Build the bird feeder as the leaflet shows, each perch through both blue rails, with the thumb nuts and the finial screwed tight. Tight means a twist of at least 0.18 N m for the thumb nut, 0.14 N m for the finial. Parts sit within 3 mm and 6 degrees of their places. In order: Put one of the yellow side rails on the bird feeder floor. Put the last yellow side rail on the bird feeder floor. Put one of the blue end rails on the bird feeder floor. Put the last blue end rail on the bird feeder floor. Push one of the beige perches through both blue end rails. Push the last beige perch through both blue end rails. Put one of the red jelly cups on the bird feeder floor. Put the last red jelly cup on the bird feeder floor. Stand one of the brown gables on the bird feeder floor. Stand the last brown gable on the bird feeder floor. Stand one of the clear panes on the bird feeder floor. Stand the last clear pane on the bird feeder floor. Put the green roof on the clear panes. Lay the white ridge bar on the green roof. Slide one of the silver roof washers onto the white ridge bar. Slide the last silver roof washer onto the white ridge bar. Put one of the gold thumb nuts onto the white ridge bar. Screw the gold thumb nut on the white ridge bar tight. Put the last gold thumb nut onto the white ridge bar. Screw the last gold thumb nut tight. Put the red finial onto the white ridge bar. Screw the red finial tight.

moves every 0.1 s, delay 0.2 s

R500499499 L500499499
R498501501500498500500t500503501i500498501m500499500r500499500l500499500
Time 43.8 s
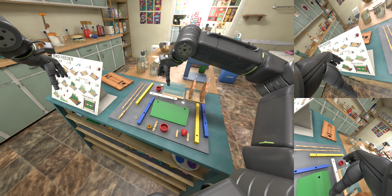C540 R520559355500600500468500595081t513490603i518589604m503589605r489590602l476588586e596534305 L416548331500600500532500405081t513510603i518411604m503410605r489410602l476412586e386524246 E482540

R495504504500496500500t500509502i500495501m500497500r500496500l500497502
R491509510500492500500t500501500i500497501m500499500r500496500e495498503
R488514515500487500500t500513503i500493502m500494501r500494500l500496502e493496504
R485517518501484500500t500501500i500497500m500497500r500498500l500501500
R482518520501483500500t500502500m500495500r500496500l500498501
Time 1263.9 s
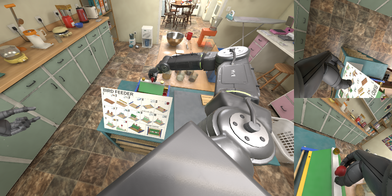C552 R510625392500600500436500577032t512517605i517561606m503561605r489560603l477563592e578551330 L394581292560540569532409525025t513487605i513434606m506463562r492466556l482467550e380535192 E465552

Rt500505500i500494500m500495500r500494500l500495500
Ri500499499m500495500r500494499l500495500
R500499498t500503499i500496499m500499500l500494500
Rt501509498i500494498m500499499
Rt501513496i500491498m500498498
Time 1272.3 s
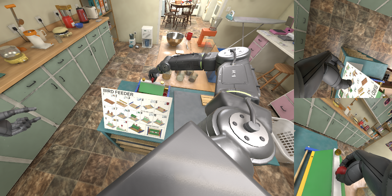C552 R510626391500600500430500572020t513523604i517555605m503557605r489550602l476552592e579552330 L394582292560540569532409525025t513487605i513434606m506463562r492466556l482467550e380536192 E465552

hold
R501499499500507500500
R500499499500514500500
R500499499500519500500
R500499499500519500500
R501499499500513500500
Rt506525491m500489496
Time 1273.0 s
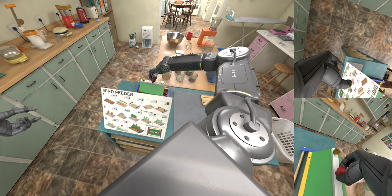C552 R510625391500600500440500580020t511523604i519554605m504557606r489550602l476551592e579551330 L394582292560540569532409525025t513487605i513434606m506463562r492466556l482467550e380536192 E465552

Rt508528489i498485495m500487495
Rt509531487i498483494
Rt509532485i498482493m500486494
R501499500500502500500t510532485
R501500500500509499500
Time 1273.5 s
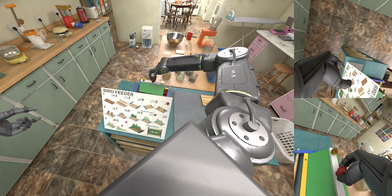C552 R510625391500600500450500586020t509523604i519554605m504557606r489550602l476551592e579552330 L394582292560540569532409525025t513487605i513434606m506463562r492466556l482467550e380536192 E465552

R501500500500515499500
R501500499500513500500
hold
R501500499
Rt511531485i497481492
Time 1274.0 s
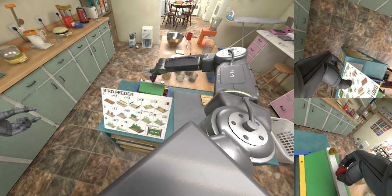C552 R510626392500600500462500592019t510524604i520554605m503557606r489550602l476551592e578552331 L394582292560540569532409525025t513487605i513434606m506463562r492466556l482467550e380536192 E465552

hold
R501499499500502500500
R501499499500509500500t512532485e495497503
R501499499501515500500
R501499499501513500500t507530486m501485494
Rt495519491i498488496m501489497r500497500l500497500
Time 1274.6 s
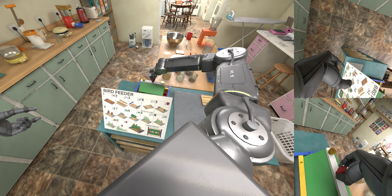C552 R510625392500600500465500594018t514525604i520553605m503558606r489550602l476551592e577552331 L394582292560540569532409525025t513487605i513434606m506463562r492466556l482467550e380536192 E465552

Rt494514493i499488496m500492498r500496500
R502499498500501500500l501497500
Rt496515492i500485494m500491497r500496500l501496500
Rt496516491r500497500
Rt497512494i497487495m500494498r500499500l499500500
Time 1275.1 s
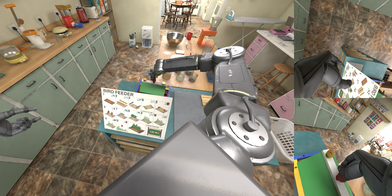C552 R510625392500600501476499597000t521543598i517546604m503548604r489546602l476548592e576552331 L394582292560540569532409525025t513487605i513434606m506463562r492466556l482467550e380536192 E465552

Rt494495501i493498498m500505500r500508501l498510501
R501499498t493475506i495512501m500517502r500519501l499517501
Rt494468506i499518500m500521501r500522500l500520500
Rt494469505i500518500r500515499l501514499
Rt495474501m500508500r500508499l501509499
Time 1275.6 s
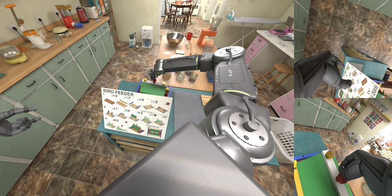C552 R510625392500600501476499597000t518541599i518550605m503551604r489551603l475554593e576552331 L394582292560540569532409525025t513487605i513434606m506463562r492466556l482467550e380536192 E465552

Rt495483499i500504500
Rt498494500r500502500
Rt501503500
Rt502507501
hold
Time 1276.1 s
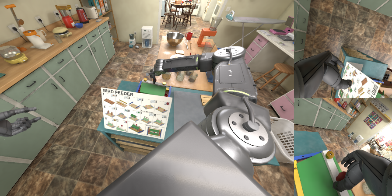C552 R510626392500600500476499597051t511504604i518568605m503568605r489567602l477569592e576552332 L394582292560540569532409525025t513487605i513434606m506463562r492466556l482467550e380536192 E465552

hold
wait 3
R500499498
hold
hold
hold
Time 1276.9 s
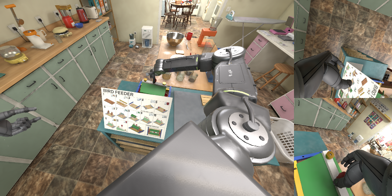C552 R510625392500600501476499597044t513511605i518567605m503568605r489568602l477569592e576552331 L394582292560540569532409525025t513487605i513434606m506463562r492466556l482467550e380536192 E465552

Rt500498500i500502500m500502500r500502500l500502500
R501500498
R501500497
R502500497500499500500
R503499496500494500500
R505499496500488500500
R505498496500483500500
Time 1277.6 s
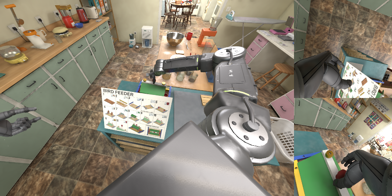C552 R511626391500600501475499597047t513509605i518569605m503569605r489570602l476571592e576552331 L394582292560540569532409525025t513487605i513434606m506463562r492466556l482467550e380536192 E465552

R505499496500480500500
R504499496500478500500
R502500497499477500500
R501500498500477500500
R500499499500479500500
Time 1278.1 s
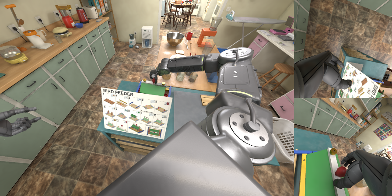C552 R512625390500600500449500586048t513509605i518569605m503569605r489570602l476571592e580552329 L394582292560540569532409525025t513487605i513434606m506463562r492466556l482467550e380536192 E465552

R500499499500486500500
R500498499500493500500
R500499499
hold
hold
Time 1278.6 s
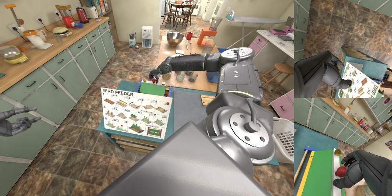C552 R512626389500600500431500572048t513509605i518569605m503569605r489570602l476571592e581551329 L394582292560540569532409525025t513487605i513434606m506463562r492466556l482467550e380536192 E465552

R501499499500503500500t500501500r500498500l500498500
R502499499500507500500t500507500i500497500m500498500
R502499499500512500500t500502500i500498500l500499500e498497502
R502499500500515500500t500508499i500496500m500497500
R501499500501514500500t500498500i499500500m500499500
R502499500501511500500i500501500
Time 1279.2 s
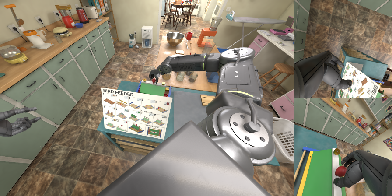C552 R513626390500600500436501577042t513513605i518567605m503568605r489568602l477569592e581551328 L394582292560540569532409525025t513487605i513434606m506463562r492466556l482467550e380536192 E465552

R501499500501507500500m500501500
hold
R500499499
hold
hold
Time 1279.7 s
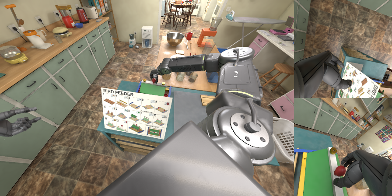C552 R513626390500600500449500586044t513511605i518568605m503568605r489568602l476570592e581551329 L394582292560540569532409525025t513487605i513434606m506463562r492466556l482467550e380536192 E465552

Rt500505500i500495500m500495500r500495500l500496500
hold
Rt500505500i500495500m500495500r500495500
Rt500505500i500495500m500495500r500494500l500497500
Rt500505500i500495500m500495500r500494500l500496500
Rt500505500i500495500m500495500r500494500
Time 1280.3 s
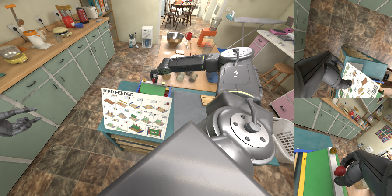C552 R513626390500600500449500586034t513516605i518563605m503563605r489563602l476566592e581551329 L394582292560540569532409525025t513487605i513434606m506463562r492466556l482467550e380536192 E465552

Rt500505500i500494500m500495500r500494500l500496500
Rt500501500i500495500m500495500r500494500l500496500
Ri500499500m500495500r500494500l501496500
Rm500495500r500494500l501495500
Rt500510497i500494498m500499499r500497500l500492500
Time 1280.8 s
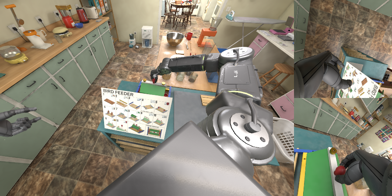C552 R513626390500600500449500586024t513520605i518557606m503555606r489553603l476560592e581551329 L394582292560540569532409525025t513487605i513434606m506463562r492466556l482467550e380536192 E465552

Rt502523493i499487497m500496498
Rt502528490i499484495m500495497
Rt502526491m501493497
Rt502526491i499483495r500499500l500499500
Rt503526490i499483494m501492497
R500499499500504500500t503527489
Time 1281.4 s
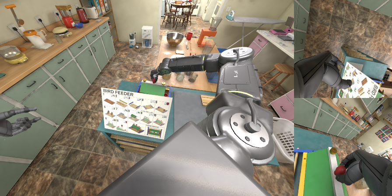C552 R513626390500600500449500586020t513522604i518556606m503554605r489549603l476551592e581551329 L394582292560540569532409525025t513487605i513434606m506463562r492466556l482467550e380536192 E465552

R501500499500511500500t503528489i499482494
R500500499499518500500
R500501499500522500500t504529488
R500500499500519500500i499481493m500491496
Rt508532486i499480493m500489496
R501500500t510533485i499479492m500488495
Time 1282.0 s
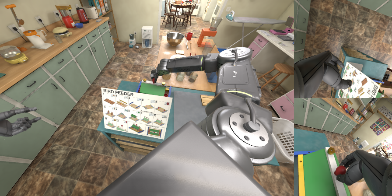C552 R513626390500600500465500594020t510523604i518556606m504555605r489548603l476551592e580552330 L394582292560540569532409525025t513487605i513434606m506463562r492466556l482467550e380536192 E465552

Rt511534484i498480492
Rt511534484
hold
R500500499500504500500
R500500499500511500500t512533485i497479492
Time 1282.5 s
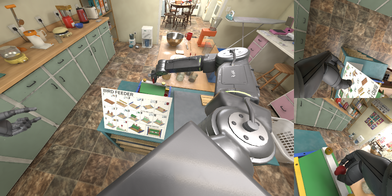C552 R513626390500600500474500597019t509524604i520555606m502554605r489548603l476551592e578552330 L394582292560540569532409525025t513487605i513434606m506463562r492466556l482467550e380536192 E465552

R500500499500513500500
Rt513534484
hold
hold
Rt515534484m501490496
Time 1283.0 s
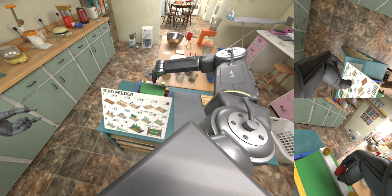C552 R513626390500600500485500599019t508523604i517556606m502554605r489548603l476551592e577552331 L394582292560540569532409525025t513487605i513434606m506463562r492466556l482467550e380536192 E465552

hold
R501500499500504500500
R500499499500510500500e493498504
R500499499500512500500
hold
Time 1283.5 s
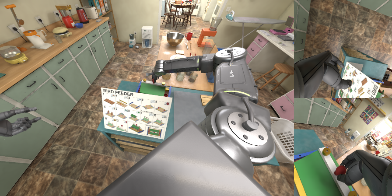C552 R513626390500600500488500599019t509523604i517556606m502554605r489548603l476551592e577552331 L394582292560540569532409525025t513487605i513434606m506463562r492466556l482467550e380536192 E465552

hold
hold
Rt515534483
hold
Rt509519494i500488496m501495498
Rt499500500i500499500m500500501
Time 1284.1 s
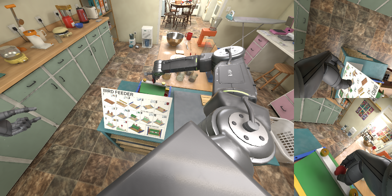C552 R513625390500600500496500600019t509523604i516556606m502554605r489548603l476551592e575552332 L394582292560540569532409525025t513487605i513434606m506463562r492466556l482467550e380536192 E465552

Rt500499500i500501500m500501500r500501500l500501500
Rt500499500i499501500m500502500r500502500l500502500
Rt501499500i499502500r500503500l500503500
Rt501498500i500503500m500503500r500504500l500504500
Rt503492500i500508500m500509500r500511500l500509500
Rt503488500i501510500m500512500r500514500l500515500
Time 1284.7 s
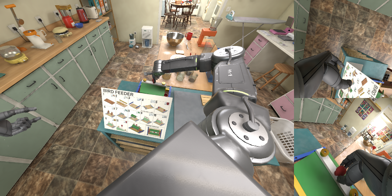C552 R513625390500600500497500600025t508520604i516559606m503557605r489551603l476553592e575552332 L394582292560540569532409525025t513487605i513434606m506463562r492466556l482467550e380536192 E465552

Rt503491500i501507499m501509500l500514500
Rt502496500i501503499m501504500r500509500
Rt501500500
hold
hold
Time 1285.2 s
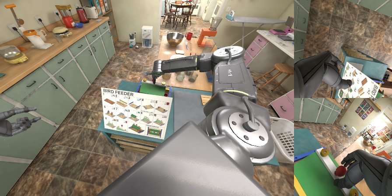C552 R513625390500600500497500600045t512510604i517568605m503568606r489566603l476569592e575552332 L394582292560540569532409525025t513487605i513434606m506463562r492466556l482467550e380536192 E465552

hold
Ri500499500
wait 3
R500499500500497500500
R501499500500494500500
R501499500500489500500
R501499499500486500500
R501499499500484500500
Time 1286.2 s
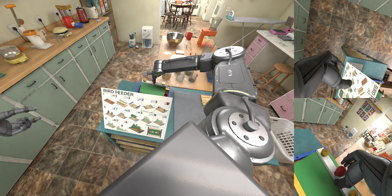C552 R513625390500600500492500600044t512511604i517567605m503568606r489568603l476570592e576552332 L394582292560540569532409525025t513487605i513434606m506463562r492466556l482467550e380536192 E465552

R501499499500484500500
R501499499500486500500
R501499499501489500500
hold
hold
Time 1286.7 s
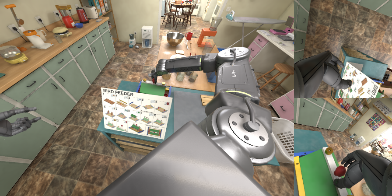C552 R513625390500600500470500595044t512511604i517567605m504568606r489568603l476570592e579552330 L394582292560540569532409525025t513487605i513434606m506463562r492466556l482467550e380536192 E465552

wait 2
Rt500505500i500495500m500495500r500495500l501497499
hold
Rt500505500i500495500m500495500r500495499l500497500
Rt500504500i500495500m500495500r500494499l500495500
Rt500504500i500496500m500495500r500494500l500494500
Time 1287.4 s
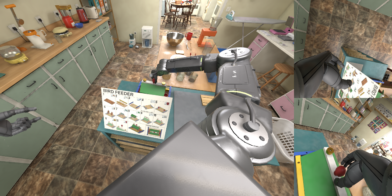C552 R513625390500600501466500594038t512514604i517564605m504564606r489565603l477567592e580552329 L394582292560540569532409525025t513487605i513434606m506463562r492466556l482467550e380536192 E465552

Rt500504500i500496500m500494500
Rt500504500i500496500m500494500r500495500l500495500
Rt500504500i500496500m500494500r500495500l500495500
Rt500505500i500495500m500494500r500495500l500495500
Rt500502500i500499500m500499500r500495500l500494500
